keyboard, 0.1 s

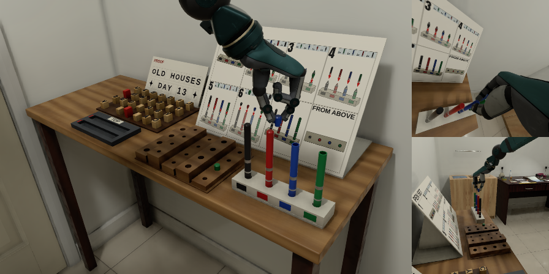R 105 265 543, -1 100 0, 100 1 7, 0, tips 15 37 124, 16 60 125, 7 44 63. Camera 1257, -3 48 87, 100 7 0

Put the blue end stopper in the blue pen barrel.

> d7 f4 s3
